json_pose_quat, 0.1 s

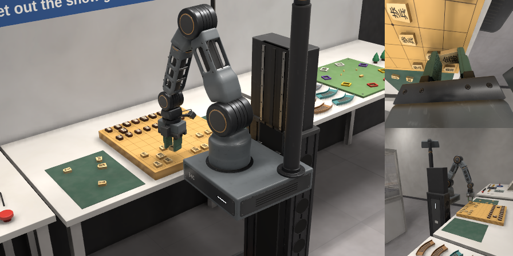R 113 -282 88, 1 0 -100, -35 94 0, 33. Base. Camera 946 1176 968, -48 -76 -44, -84 55 -3
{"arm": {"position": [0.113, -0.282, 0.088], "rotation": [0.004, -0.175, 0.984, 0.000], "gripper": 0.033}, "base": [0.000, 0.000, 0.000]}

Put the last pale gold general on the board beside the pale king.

{"arm": {"position": [0.071, -0.276, 0.080], "rotation": [0.000, -0.058, 0.998, 0.001], "gripper": 0.026}}
